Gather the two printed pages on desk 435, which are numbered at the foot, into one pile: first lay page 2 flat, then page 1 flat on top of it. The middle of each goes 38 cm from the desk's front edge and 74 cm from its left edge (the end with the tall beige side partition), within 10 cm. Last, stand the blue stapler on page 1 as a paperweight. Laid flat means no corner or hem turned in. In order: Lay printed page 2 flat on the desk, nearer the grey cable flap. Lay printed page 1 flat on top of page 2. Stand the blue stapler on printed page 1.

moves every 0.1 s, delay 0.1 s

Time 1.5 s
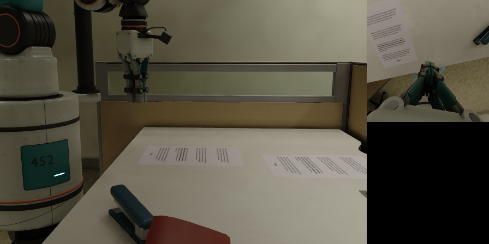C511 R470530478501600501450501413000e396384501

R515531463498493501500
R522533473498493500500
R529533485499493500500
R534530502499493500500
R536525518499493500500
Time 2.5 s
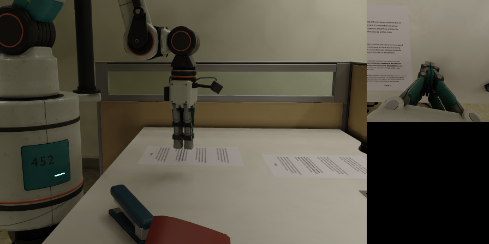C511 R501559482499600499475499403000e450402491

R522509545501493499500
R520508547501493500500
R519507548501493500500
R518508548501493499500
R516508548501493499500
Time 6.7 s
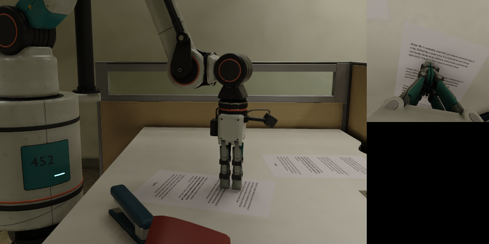C511 R529574448500600501475501403000e467422473

R546502482499490499500
R545502485500488499500
R537502489500489499500
R527502492499492499500
R515502496499495499500
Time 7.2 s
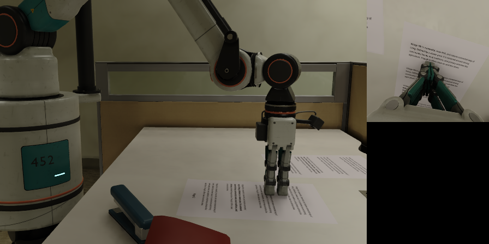C511 R551574440499600501494501400000e474432470

hold
hold
hold
R501489502
R503477506
R507479522
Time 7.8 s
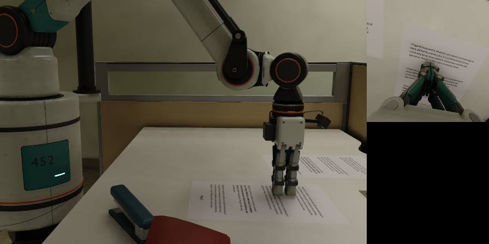C511 R554572440500600500497500400000e474433471

R513488538
R518496546
R519499547
R519499547
R518499547
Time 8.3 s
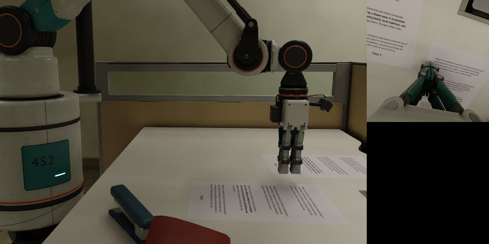C511 R562567459500600499497499400000e476431481

R518499547
R518499547
R518499547
R518500547
R519499547
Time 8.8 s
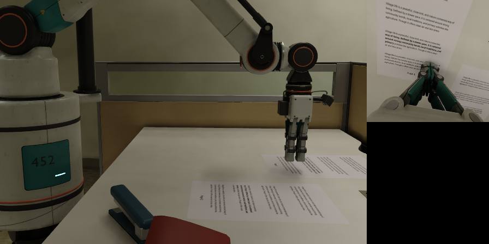C511 R573568485500600499497499400000e481435494

R518499546
R518499546
R518499546
R515499540
R511499530
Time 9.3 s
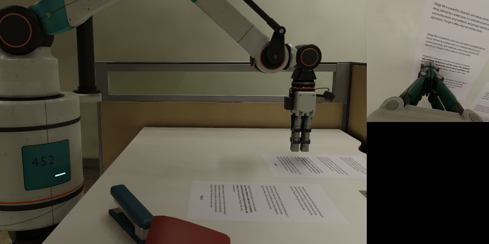C511 R584568511500600499497499400000e485442507

R505499516
hold
R499498500
hold
R499499500
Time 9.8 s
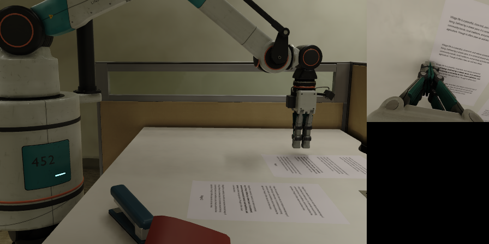C511 R588568520500600500497500400000e486445511

R499505499
R499510497
R499510498
R499508500
R498505500
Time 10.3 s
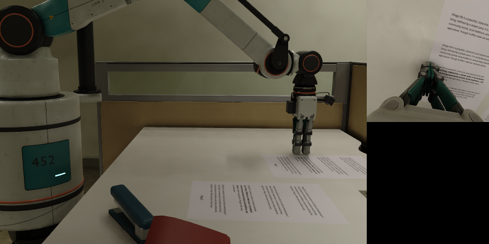C511 R588573519500600500497500400000e487447511

R497503500
R490501502500497500500
R480501504500493500500
R470501504500490500500
R463501502500488500500
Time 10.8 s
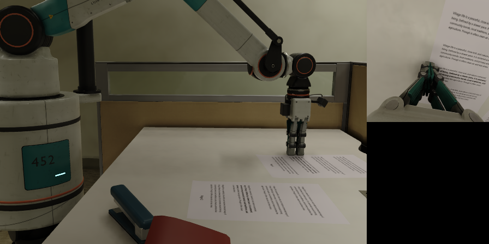C511 R582574520500600500504500400000e486446511

R461501498500489500500
R461501493500491501500
R462501486500493501500
R464501481501495501500
R467501476
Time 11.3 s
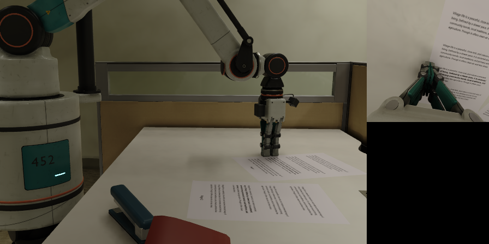C511 R562574516500600500521500402000e480433510

R470501473500500500500
R472501471499502500500
R473501469500504501500
R476501467500505501500
R478501465500505500500
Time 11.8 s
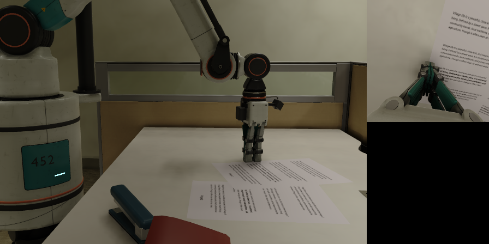C511 R547574501500600501518500402000e476426502

R481501465500506500500
R483501463499507500500
R486501462499508501500
R488501461500508501500
R489501461500508500500
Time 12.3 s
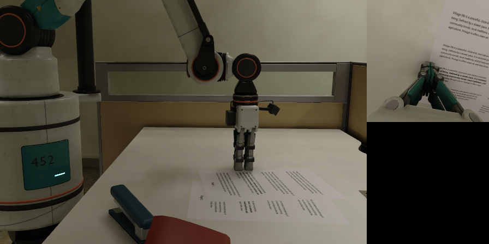C511 R538574481500600500505500400000e473423492

R490501462499508500500
R492501466499507500500
R494501473499505500500
R496497484
R498492495500501500500
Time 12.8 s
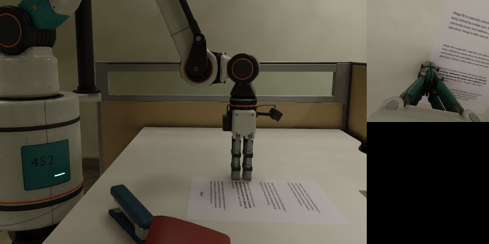C511 R535574464500600500494500400000e471423482

R499486500
R498483500
R498489499
R499496499
hold
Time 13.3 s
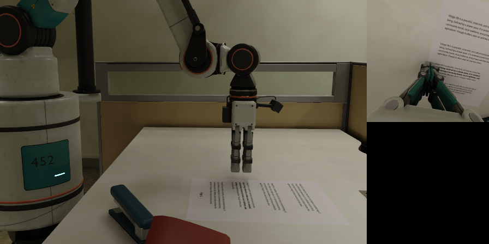C511 R534569463500600500493500400000e467419482

hold
R489492491500505500540
R479485480500510500540
R472479472500513500540
R469478468500516500540
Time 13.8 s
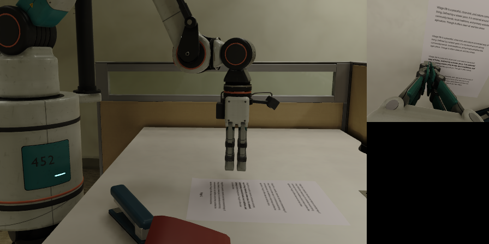C511 R529565457500600500483500401013e464416480

R466480465500517500540
R465483464499517500528
R465486463499517500500
R464490463500517500500
R464495462500517500500
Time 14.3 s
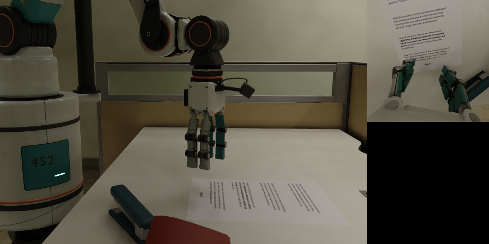C511 R510555438500600501452501412072e450407472

R464498462499517501500
R463499462499516501500
R463499463499516501500
R463500463499517500500
R464500463500517500500
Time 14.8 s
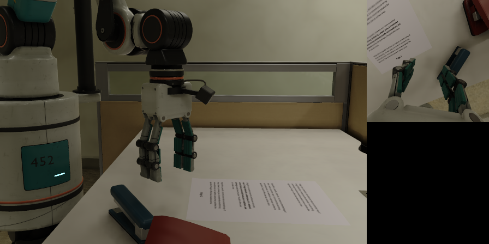C511 R490555417500600500427500432072e440405462

R469499468500514501500
R476499475499510501500
R487499487499506501500
R495499496
hold
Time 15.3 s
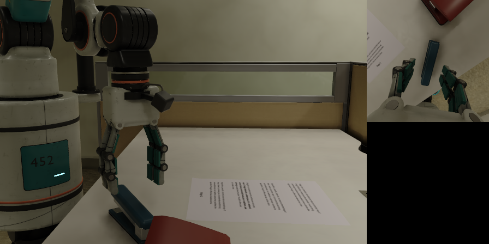C511 R478555403500600501414500448072e433405454

R500499501
hold
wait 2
R500499501
hold
hold
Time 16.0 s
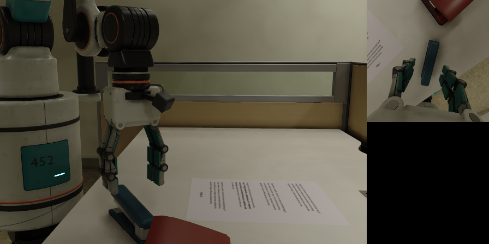C511 R478555404499600500415500448072e433405454

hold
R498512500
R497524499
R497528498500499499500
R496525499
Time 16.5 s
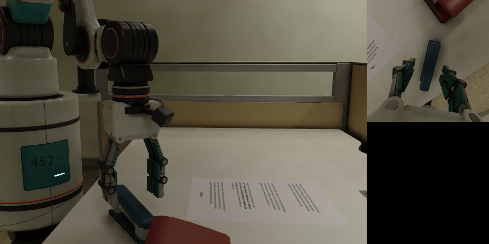C511 R477563403500600500415500448073e436409451

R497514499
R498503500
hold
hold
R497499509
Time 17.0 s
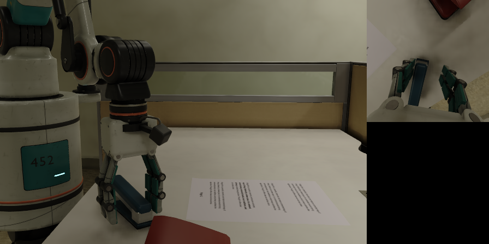C511 R477568403500600500415500447073e439414447

R494499518500499500500
R492498523500498500500
R491498523500498500500
R492499521
R494498518501499501500
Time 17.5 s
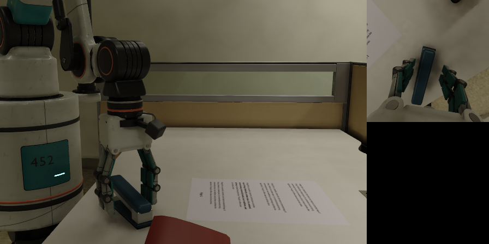C511 R473568413500600500416500445072e439412450

R497497511
hold
R499499500
hold
hold
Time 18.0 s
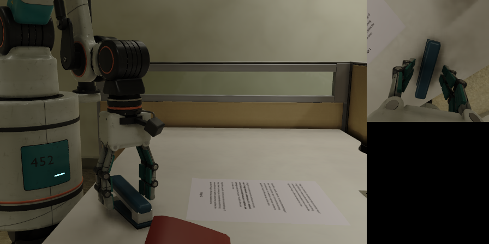C511 R472568417499600501417500445072e440411451

hold
R499499500500500500460
R499499500500500500460
R499498500500500499460
R499498501500500499460
R499499501500500500462
hold
